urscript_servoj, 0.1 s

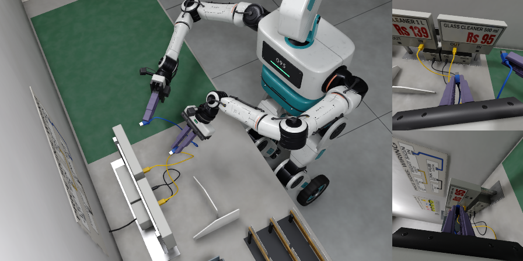R joints 53 67 -63 106 -143 1 122, 626 -205 185, 81 59 -8, 0 -13 -99, 12. L joints 104 7 -105 91 59 -66 -82, 599 -58 134, 68 -13 -72, -1 -99 17, 14. Torso joints 306. Base. Camera 933 684 1522, -27 -46 -85, -79 60 -8
servoj([0.9205, 1.1606, -1.1070, 1.8485, -2.5043, 0.0150, 2.1228]) # right
rq_move(232) # right
servoj([1.8205, 0.1294, -1.8299, 1.5819, 1.0376, -1.1567, -1.4356]) # left
rq_move(228) # left
set_torso([0.306])
set_base([0.000, 0.000, 0.0000])

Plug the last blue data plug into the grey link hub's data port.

servoj([0.8250, 1.0677, -1.0373, 1.7537, -2.5150, -0.0319, 2.0940]) # right
rq_move(255) # right
servoj([1.7841, 0.0667, -1.8715, 1.4865, 0.9863, -1.1010, -1.5157]) # left
rq_move(255) # left
set_base([0.000, 0.000, -0.0003])
